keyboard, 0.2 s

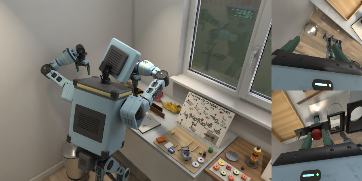R -9 1057 1681, 0 100 1, 54 1 -84, 33. L -456 964 1760, -1 100 1, 88 1 -47, 110. Base. Camera 1370, 0 55 83, 100 0 0

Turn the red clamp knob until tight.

R> e6 x10
